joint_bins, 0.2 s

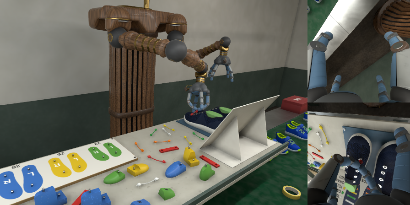R joints -4 87 -109 109 74 -98 66, 468 115 87, 27 -33 -91, 66 75 -7, 0, tips 0 -8 163, 131 0 168, 0 9 163, -131 0 169. L joints -56 -66 102 135 81 -115 97, 267 605 220, 0 0 -100, 0 -100 0, 195, tips 0 110 179, 110 0 179, 0 -110 179, -110 0 179. Torso joints 490. Base. Camera 1336 -947 557, -74 60 -31, 62 79 4

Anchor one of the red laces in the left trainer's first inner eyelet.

129 128 128 128 128 128 128 0 128 128 128 128 128 128 128 128 128 128 128 128 128 128 128 128 128 128 128 255 128 128 128 128 128 128 128 128 128 128 128 128 128 128 128 128
